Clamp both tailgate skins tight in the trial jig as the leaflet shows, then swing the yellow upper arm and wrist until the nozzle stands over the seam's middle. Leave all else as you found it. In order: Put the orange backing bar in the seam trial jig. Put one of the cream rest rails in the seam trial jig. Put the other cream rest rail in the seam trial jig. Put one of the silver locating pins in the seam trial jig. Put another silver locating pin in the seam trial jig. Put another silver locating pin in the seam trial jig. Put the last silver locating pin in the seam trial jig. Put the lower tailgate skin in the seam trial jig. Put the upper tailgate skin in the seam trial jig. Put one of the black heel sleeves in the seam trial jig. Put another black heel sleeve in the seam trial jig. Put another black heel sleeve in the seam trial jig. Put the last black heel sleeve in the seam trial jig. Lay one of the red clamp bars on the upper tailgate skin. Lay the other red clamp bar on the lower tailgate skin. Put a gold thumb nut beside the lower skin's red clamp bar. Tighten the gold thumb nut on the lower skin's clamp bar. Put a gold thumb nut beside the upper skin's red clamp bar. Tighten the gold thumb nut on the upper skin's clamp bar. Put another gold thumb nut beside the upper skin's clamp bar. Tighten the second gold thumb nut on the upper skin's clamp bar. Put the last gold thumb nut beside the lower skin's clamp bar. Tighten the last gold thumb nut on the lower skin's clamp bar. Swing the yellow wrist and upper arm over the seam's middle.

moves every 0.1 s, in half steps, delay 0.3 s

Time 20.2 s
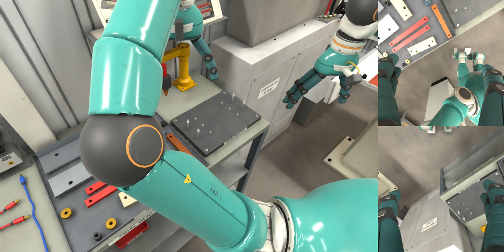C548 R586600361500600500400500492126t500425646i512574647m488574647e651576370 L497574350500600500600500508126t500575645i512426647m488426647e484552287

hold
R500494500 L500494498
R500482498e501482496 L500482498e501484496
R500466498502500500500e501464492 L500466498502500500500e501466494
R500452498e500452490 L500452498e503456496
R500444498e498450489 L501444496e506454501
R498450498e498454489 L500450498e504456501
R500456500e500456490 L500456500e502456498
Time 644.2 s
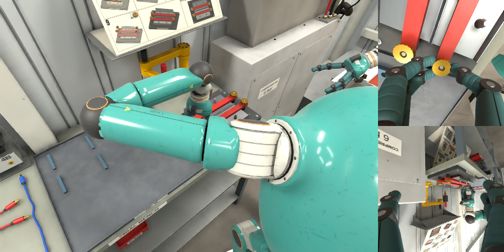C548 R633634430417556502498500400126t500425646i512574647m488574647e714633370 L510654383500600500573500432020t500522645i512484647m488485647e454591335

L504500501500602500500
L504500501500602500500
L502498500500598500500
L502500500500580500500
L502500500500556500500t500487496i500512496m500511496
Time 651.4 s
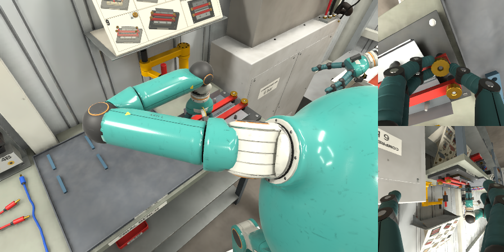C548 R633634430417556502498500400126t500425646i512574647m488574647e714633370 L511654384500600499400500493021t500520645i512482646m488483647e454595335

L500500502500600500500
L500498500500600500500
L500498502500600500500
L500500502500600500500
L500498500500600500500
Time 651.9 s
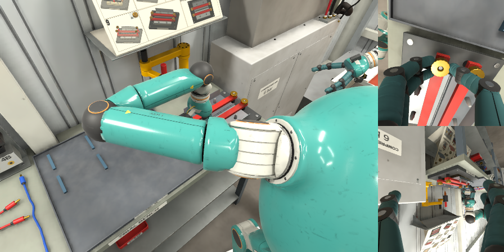C548 R633634430417556502498500400126t500425646i512574647m488574647e714633370 L511654384500600500434500576021t500520645i512482646m488483647e454594335

L500498500502602500500
L500498500502602500500e498490498
L500498500500600500500e500488498
L498498502500602500500e500492500
L498498502500602500500e500494498
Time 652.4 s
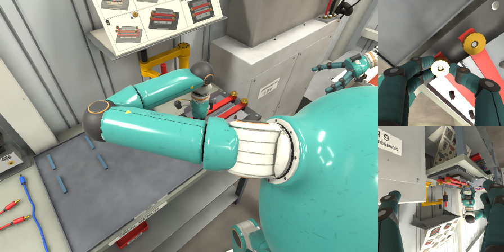C548 R633634430417556502498500400126t500425646i512574647m488574647e714633370 L511654383500600500524500597021t500520645i512482646m488482647e454594335

L500498502500600500500
L500500502500602500500
L500500502500602500500
L498498502500600500500
L498498502500600500500
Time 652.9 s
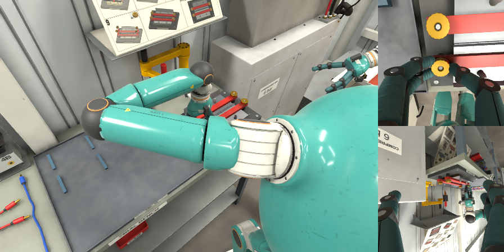C548 R633634430417556502498500400126t500425646i512574647m488574647e714633369 L511654383500600500593500537020t500520645i512483646m488482647e454593335

L500500502500600500500
L500500502500600500500i500511496
L498500502500602498500e498490498
L498498502500600498500e498488498
L498498502500600500500e500494500
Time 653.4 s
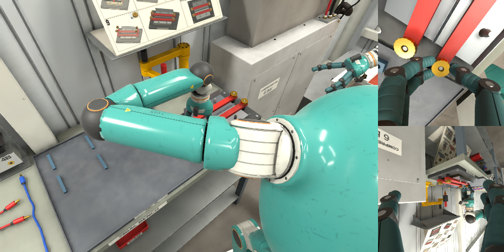C548 R633634430417556502498500400126t500425646i512574647m488574647e714633369 L511654383500600500579500438020t500521645i512483646m488483647e454593335

L498498502500600500500e500496500
L498498502500600500500e500496500
L498500502500600500500
L498500502500598500500
L498500500500580500500
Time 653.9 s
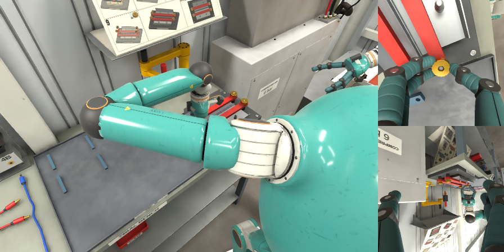C548 R633634430417556502498500400126t500425646i512574647m488574647e714633370 L511654383501600499495500400020t500521645i512483646m488483646e454591335

L498498500500556500500
L498498500500532500500
hold
hold
Lt500487496i500508498m500509497
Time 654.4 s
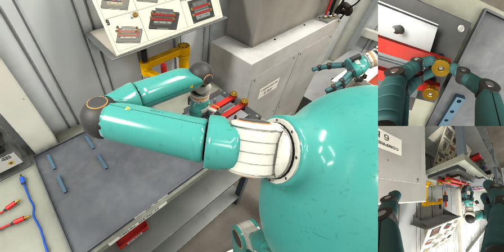C548 R633634430417556502498500400126t500425646i512574647m488574647e714633370 L511655383501600499438500422020t500521645i512483646m488483646e454591335

Lt500496499i500503499m500503499
Lt500501500i500499500m500499500
Lt500502500i500498500m500498500
Lt500503500i500497500m500497500
L500500500t500504500i500496500m500496500
Lt500506500i500493500m500493500
Lt500503500
Li500496500
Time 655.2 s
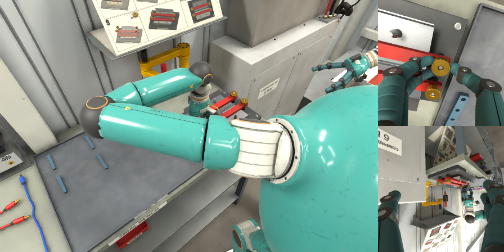C548 R633634430417556502498500400126t500425646i512574647m488574647e714633370 L510654384500600499436500423028t500524646i512479647m488479647e454591335

hold
hold
hold
L500502500500480500500
L500502500500454500500
L500500500500428500500
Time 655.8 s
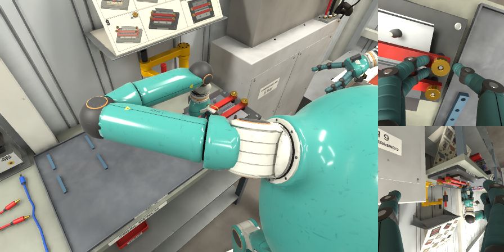C548 R633634430417556502498500400126t500425646i512574647m488574647e714633370 L511654383500600499436500423037t500527646i512474647m488473647e454591335

L500498500500410500500e500496500
L502500500500402500500e500496502
L502500500500398502500
L500498500500398502500
L500498500502400500500
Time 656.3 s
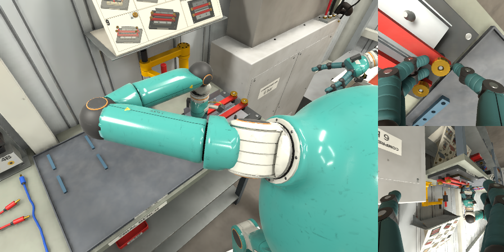C548 R633634430417556502498500400126t500425646i512574647m488574647e714633370 L510654383501600500491500400037t500527646i512474647m488473647e454591335

L500502498500400500500
L500502500500398500500
L500500502500398500500
L500500500500398500500e500496498
L500500500500400500500e500496500
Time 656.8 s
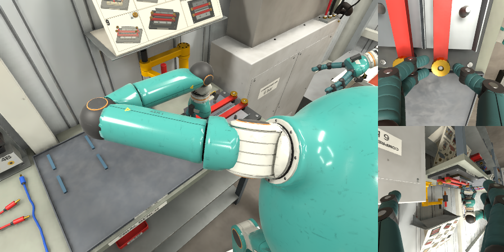C548 R633634430417556502498500400126t500425646i512574647m488574647e714633370 L511655383500600500576500435037t500527646i512474647m488473647e454593335

L500500500500400500500
L500502500500400500500
L500498502500398500500
L500502500500400500500
L500502500500398500500
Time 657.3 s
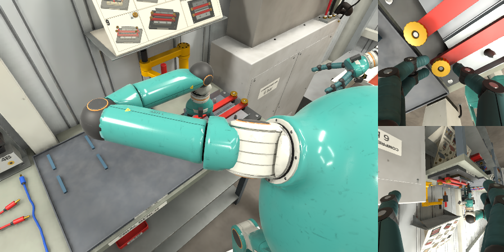C548 R633634430417556502498500400126t500425646i512574647m488574647e714633370 L511654383500600500594500533037t500527646i512474647m488473647e454593335

L500500500500400500500e500498500
L500500500500398500500e500496500
L500498500500398500500e500500500
L502498500500398500500e502502502
L500498502500400500500
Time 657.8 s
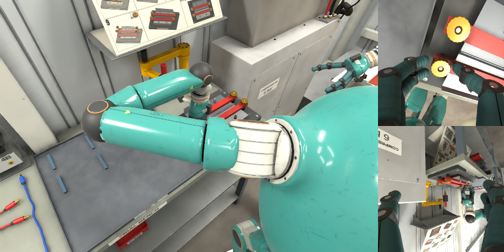C548 R633634430417556502498500400126t500425646i512574647m488574647e714633370 L511655383500600500537500593037t500527646i512474647m488473647e454593335

L500500502500400500500
L500502500500400500500
L500500498500398500500
L500500498500398500500
L500500500500400500500e500498502
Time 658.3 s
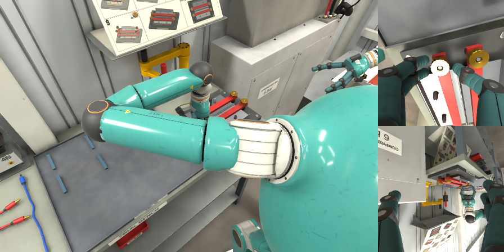C548 R633634430417556502498500400126t500425646i512574647m488574647e714633370 L511654384500600500445500584037t500527646i512474647m488473647e454595335

L500500500500400500500
L500500500500402500500
L500500500500420500500
L498500500500442500500
L500500500500470500500
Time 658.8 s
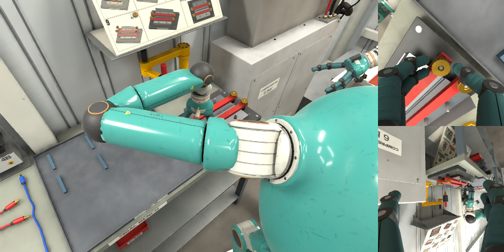C548 R633634430417556502498500400126t500425646i512574647m488574647e714633370 L511654384500600500400500504037t500527646i512474647m488473647e454595335

L500500500500490500500
hold
hold
Lt500495500i500505500m500506500
hold
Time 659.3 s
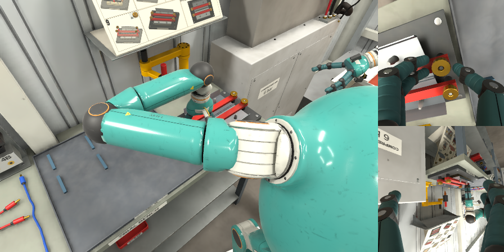C548 R633634430417556502498500400126t500425646i512574647m488574647e714633370 L511654384499600500405500468037t500527646i512474647m488473647e454596335

Lt500495500i500505500m500506500
Lt500495500i500505500m500506500
Lt500499500i500505500m500506500
Li500505500m500506500
Li500506500m500501500
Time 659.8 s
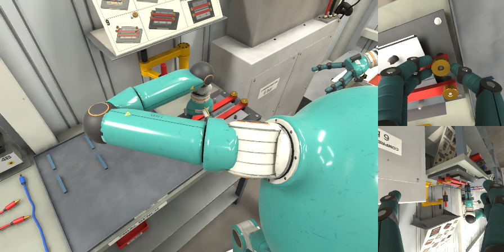C548 R633634430417556502498500400126t500425646i512574647m488574647e714633370 L511654384499600500405500468026t500523646i512479647m488480647e454596335

Lt500485495i500509497m500510496
Lt500472488i500517493m500519492
Lt500468484i500521490m500523489
Lt500475488i500517492m500518492
Lt500475488i500518492m500519492
Li500519492
Lt500473487i500520491m500520491
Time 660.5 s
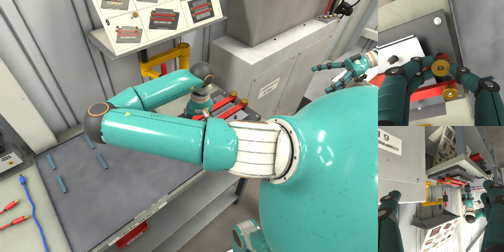C548 R633634430417556502498500400126t500425646i512574647m488574647e714633370 L511655384500600500405500469019t500520645i512483647m488484646e454596335

Lt500470485i500523490m500523490
L502500500500510500500t500467482i500525488m500525488
L500500500500530500500
L500500500500554500500
L502500500500576500500
L502500500500590500500
L502500500500594500500e500490502
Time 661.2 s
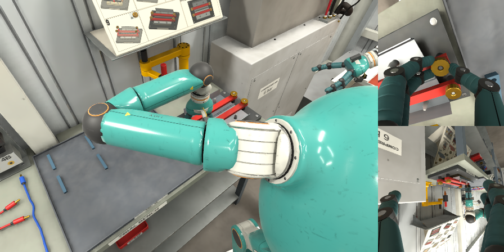C548 R633634430417556502498500400126t500425646i512574647m488574647e714633370 L511655384500600500400500498019t500520645i512483646m488484646e454596335

L500500498500596500500
L500500498500596500500
L500500498500594500500
L500500498500596502500
L500500498500596502500
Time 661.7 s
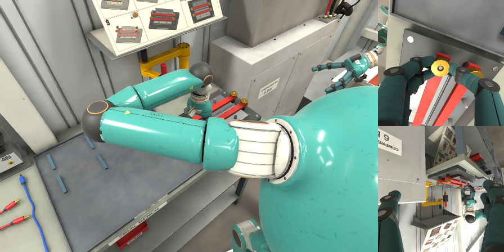C548 R633634430417556502498500400126t500425646i512574647m488574647e714633370 L511655384500600501429500570019t500520645i512483646m488484646e454594334

L500500498500596500500
L498500500500596500500e500492500
L498500500500594500500e500490500
L498500500500594500500
L498500500500594500500
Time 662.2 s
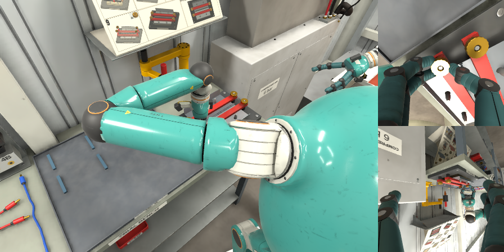C548 R633634430417556502498500400126t500425646i512574647m488574647e714633370 L511655383500600500520500598019t500520645i512483646m488484646e454594335

L498500500500594500500
L498500502502594500500
L498500502502586500500
L498500502500566500500
L498500502500542500500
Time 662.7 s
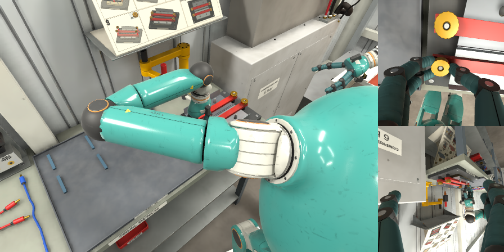C548 R633634430417556502498500400126t500425646i512574647m488574647e714633370 L511655383501600500584500554019t500519645i512483646m488484646e454593335

hold
hold
hold
L498500502500506500500
L500500502500512500500
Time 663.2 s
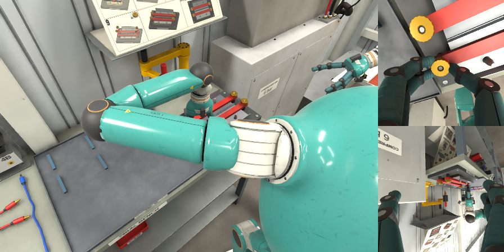C548 R633634430417556502498500400126t500425646i512574647m488574647e714633370 L511655383500600500597500523019t500520645i512483646m488484646e454593335

L499500504502518500500
L499498504502524500500
L499498504500528500500e500492502
L497498504500528500500
L499498504502522500500
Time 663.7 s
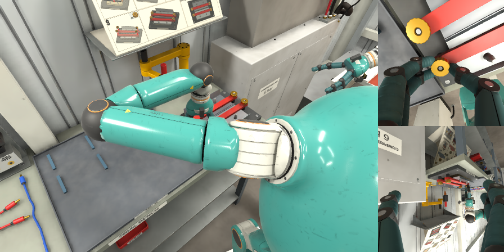C548 R633634430417556502498500400126t500425646i512574647m488574647e714633370 L511655383500600500600500507019t500519645i512483646m488484646e454594335

L499500504502516500500
hold
hold
L499498506500506500500
L499498506500514500500
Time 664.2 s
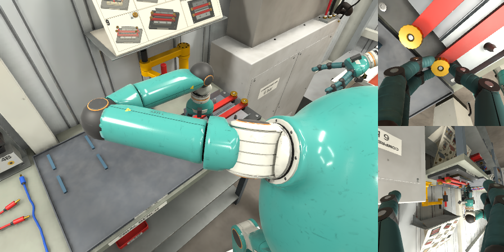C548 R633634430417556502498500400126t500425646i512574647m488574647e714633370 L511655383500600500600500492019t500519645i512483646m488484646e454593335

L499498506502520500500
L499498506502524500500
L499498504502528500500
L499498504502528498500
L499498504500522498500
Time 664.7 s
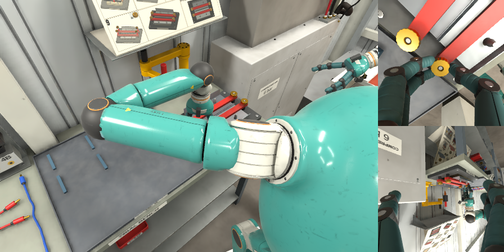C548 R633634430417556502498500400126t500425646i512574647m488574647e714633370 L511655383500600499598500479019t500520645i512483646m488484646e454593335

L499498504500516500500
L499498504502510500500
hold
Li500526488m500524489
hold
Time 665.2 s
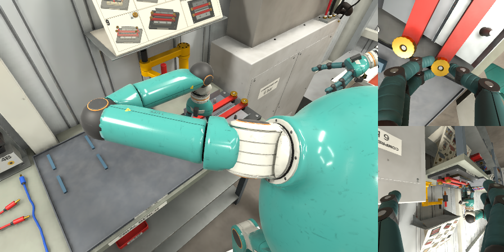C548 R633634430417556502498500400126t500425646i512574647m488574647e714633370 L511655383500600500593500462019t500520645i512482646m488484646e454593335

hold
L501498504500504500500
L501498504500510500500
L499498504500516500500
L499498504502520500500
L501498504502518500500
L501500504500514500500
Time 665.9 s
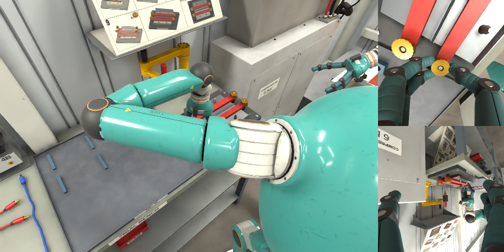C548 R633634430417556502498500400126t500425646i512574647m488574647e714633370 L511655383500600499590500456019t500520645i512482646m488485646e454593335

hold
hold
L501498504502506498500
L501498504502512498500
L501500504502516500500
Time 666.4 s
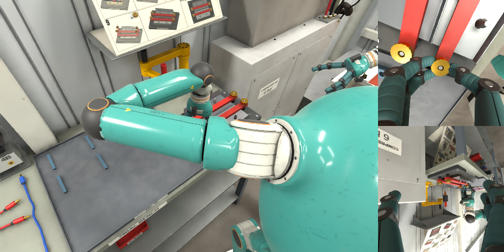C548 R633634430417556502498500400126t500425646i512574647m488574647e714633370 L511655383500600499586500448019t500519645i512482646m488485646e454593335

L501500504500520500500
L501500504500518500500t500468483i500527487
L501498504500514498500
hold
L503498505502504500500
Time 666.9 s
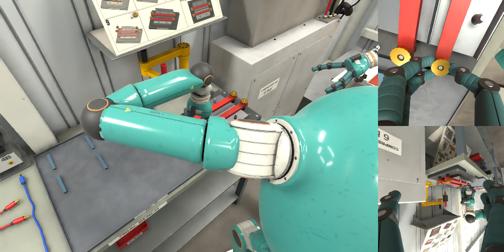C548 R633634430417556502498500400126t500425646i512574647m488574647e714633370 L510655383500600499578500438019t500520645i512482646m488485646e454593335

hold
hold
L503498505500506498500
L503500505500512498500
L503500505502518500500
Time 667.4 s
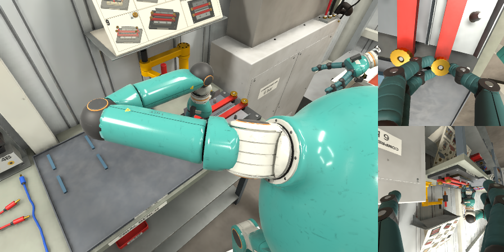C548 R633634430417556502498500400126t500425646i512574647m488574647e714633370 L510655383500600499576500435019t500520645i512482646m488485646e454593335

L503500505502520500500
L503500505500518498500
L503498505500514498500
Li500528486m500521490
L505498505502504500500
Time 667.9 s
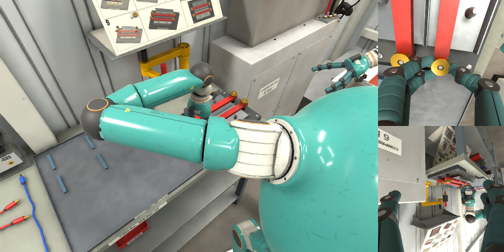C548 R633634430417556502498500400126t500425646i512574647m488574647e714633370 L510655383500600499568500427019t500520645i512481646m488486646e454592335

hold
hold
L505498507500502498500t500483493i500516494m500510496
Lt500501500i500501500m500501500
Lt500501500i500499500m500499500
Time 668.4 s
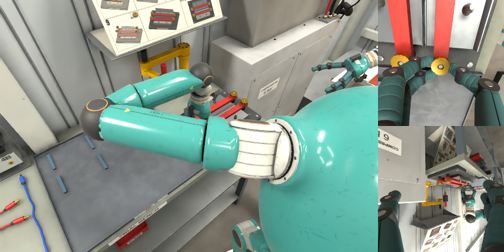C548 R633634430417556502498500400126t500425646i512574647m488574647e714633370 L510655383499600500565500424018t500519645i512481646m488487646e454592335

Lt500502500i500497500m500497500
Lt500502500i500496500m500496500
Lt500505500i500495500m500491500
L504500503t500505500m500490500
Lm500491500
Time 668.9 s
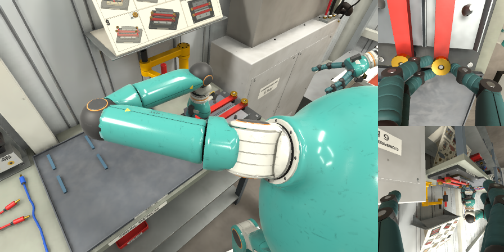C548 R633634430417556502498500400126t500425646i512574647m488574647e714633370 L510655383500600499564500424026t500523645i512478646m488483646e454592335

Lt500501500m500496500
Lt500499500
Lm500501500
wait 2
L498498498t500495500i500505500m500505500
hold
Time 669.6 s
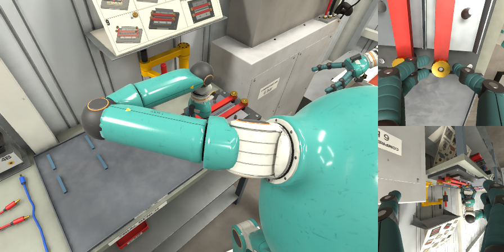C548 R633634430417556502498500400126t500425646i512574647m488574647e714633370 L511655383500600500565500424035t500527645i512474647m488474646e454593335

L498498498t500495500i500505500
Lt500495500i500505500m500504500
L500500500t500499500i500505500m500504500
Lt500501500i500502500m500504500
Li500500499m500504500
Lm500505500
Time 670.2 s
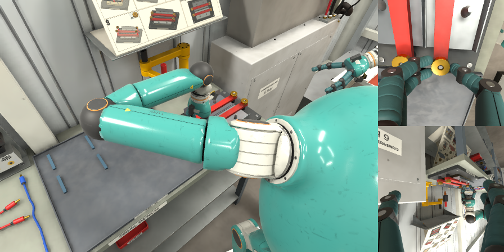C548 R633634430417556502498500400126t500425646i512574647m488574647e714633370 L511654383500600500565500424025t500522646i512480647m488480646e454592335

Lt500493498i500506499m500504499
Lt500480492i500516495m500513495
Lt500470486i500523491m500521490
Lt500476489i500519492m500518492
hold
Li500519493
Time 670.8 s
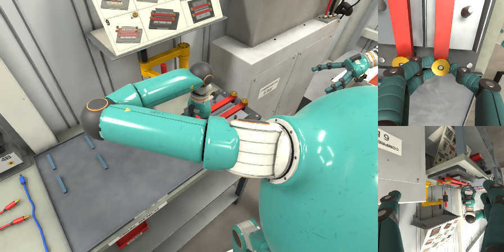C548 R633634430417556502498500400126t500425646i512574647m488574647e714633370 L511655383500600500565500424020t500520645i512482646m488484646e454592335

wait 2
L498498500500504500500
L498500500500508500500
L498500500500514500500
L500500500500518500500i500519492
L500500500500520500500t500475489i500521492m500518493
L500498500500520500500t500472486i500524489m500520491
L502498500500516500500t500469484i500526488m500522490e500492502
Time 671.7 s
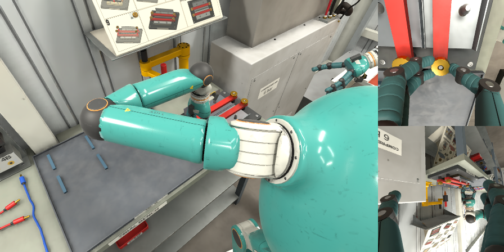C548 R633634430417556502498500400126t500425646i512574647m488574647e714633370 L510655383500600500558500419020t500520645i512482646m488484646e454592334

L502498500500512500500t500468483i500528487m500523489
hold
Lm500522490
hold
hold
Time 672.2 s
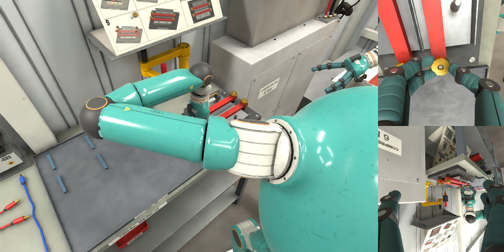C548 R633634430417556502498500400126t500425646i512574647m488574647e714633370 L510655383500600500547500412019t500520645i512482646m488486645e454591334

L502498500500506500500
L502498500500510500500
L502498500500512500500
L502498500500514500500
L502498500500512500500
L502498500500510500500
hold
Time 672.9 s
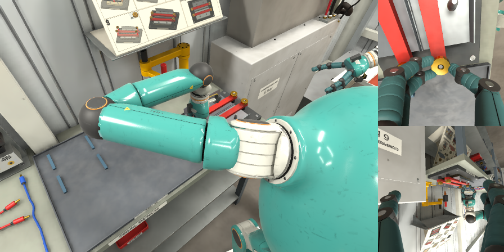C548 R633634430417556502498500400126t500425646i512574647m488574647e714633370 L510655383500600500541500409018t500520645i512482646m488486645e454591334

hold
L504498501500506500500i500529486m500520491
L504498501500510500500
L504498501500514498500
L504498501500516498500
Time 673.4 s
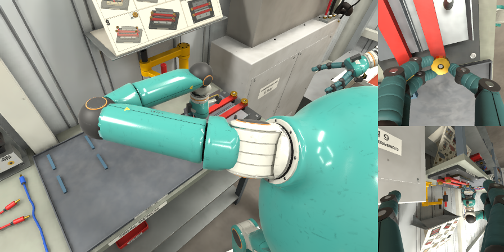C548 R633634430417556502498500400126t500425646i512574647m488574647e714633370 L510655383499600500537500407018t500520645i512482646m488487645e454591334

L506498501498514500500
L506498499498512500500i500531485m500518492
hold
hold
L508498499t500476489i500524490m500513494
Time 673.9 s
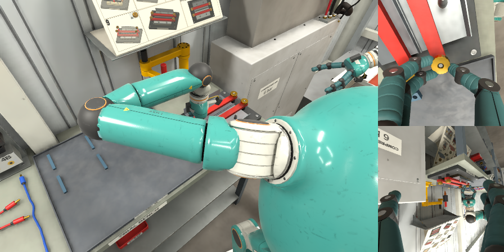C548 R633634430417556502498500400126t500425646i512574647m488574647e714633370 L509655383499600500527500404017t500519644i512481647m488488645e454591334

Lt500492497i500509497m500504498
Lt500501500i500499500m500499500
Lt500502500i500498500m500498500
Lt500503500i500498500m500498500
Lt500504500i500497500m500497500
Lt500507500i500495500m500489500
Lt500505501i500496500m500487500
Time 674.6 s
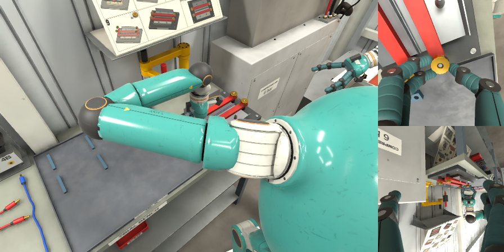C548 R633634430417556502498500400126t500425646i512574647m488574647e714633370 L510654383500600500525500403023t500522645i512477647m488485646e454591334

Li500498500m500488500
Lm500495500
Lm500500501
hold
Lm500502500
